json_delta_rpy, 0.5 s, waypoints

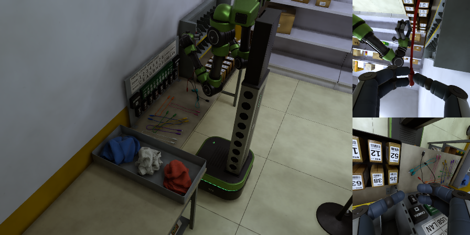R 301 -322 314, 10 46 -88, -24 87 43, 22, tips 0 -20 130, 12 19 130, -12 19 130. L 386 -126 519, -17 -96 -21, 99 -16 -6, 4, tips 0 11 128, 12 -11 130, -12 -10 131. Base. Camera -429 1687 1490, 35 -66 -67, -88 -48 1

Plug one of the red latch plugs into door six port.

{"right": {"thumb": {"thumb_x": 0.0, "thumb_y": -0.1, "thumb_z": 0.1}, "index": {"index_x": 0.0, "index_y": 0.2, "index_z": 0.1}, "middle": {"middle_x": 0.0, "middle_y": 0.2, "middle_z": 0.1}}, "left": {"position": {"x": 12.4, "y": 10.6, "z": 123.0}, "rotation": {"roll": -2.6, "pitch": -3.0, "yaw": -1.0}, "grip": 0.00, "thumb": {"thumb_x": 0.0, "thumb_y": -7.3, "thumb_z": -4.3}, "index": {"index_x": 0.0, "index_y": 6.0, "index_z": -3.0}, "middle": {"middle_x": 0.0, "middle_y": 7.0, "middle_z": -4.1}}}
